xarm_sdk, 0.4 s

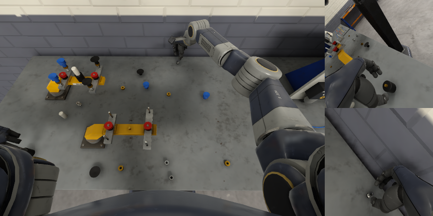R 747 -89 60, 0 0 -100, 94 34 0, 28, tips 15 25 125, 23 68 126, 6 69 125, -10 40 66, -22 39 60. L 223 544 74, 0 0 -100, 34 94 0, 48, tips 15 -15 124, 23 -79 125, 6 -78 125, -10 -40 66, -22 -39 60. Base. Head 0 60. Camera 100 2 594, 50 0 -87, 0 -100 0
right.set_servo_cartesian([747.3, -88.7, 59.8, 179.9, 0.0, 110.0])
right.set_gripper_position(248)
right.move_thumb(15.1, 25.4, 124.5)
right.move_index(23.3, 68.1, 125.7)
right.move_middle(6.1, 68.6, 125.5)
right.move_ring(-9.9, 40.3, 66.5)
right.move_little(-21.7, 38.9, 60.0)
left.set_servo_cartesian([222.9, 544.4, 74.5, -179.9, 0.0, 160.1])
left.set_gripper_position(429)
left.move_thumb(15.1, -15.2, 124.2)
left.move_index(23.4, -78.6, 125.1)
left.move_middle(6.2, -78.5, 125.0)
left.move_ring(-10.3, -40.1, 65.8)
left.move_little(-21.6, -38.6, 59.9)
base.move(0.0, 0.0, 0.0)
head.move(0.0, 60.1)

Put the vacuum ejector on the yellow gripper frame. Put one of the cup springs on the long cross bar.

right.set_servo_cartesian([747.3, -88.7, 48.9, 179.9, 0.0, 110.0])
right.set_gripper_position(249)
right.move_thumb(15.4, 25.4, 123.8)
right.move_index(23.7, 68.3, 125.1)
right.move_middle(6.0, 68.3, 125.8)
right.move_ring(-9.9, 40.3, 66.7)
right.move_little(-20.8, 38.8, 59.3)
left.set_servo_cartesian([222.6, 543.0, 63.5, -179.9, 0.0, 160.0])
left.set_gripper_position(426)
left.move_thumb(15.3, -15.6, 124.2)
left.move_index(23.4, -77.8, 125.0)
left.move_middle(6.2, -78.1, 125.0)
left.move_ring(-10.3, -40.2, 65.3)
left.move_little(-21.3, -38.6, 60.0)
base.move(0.1, 0.0, 0.0)
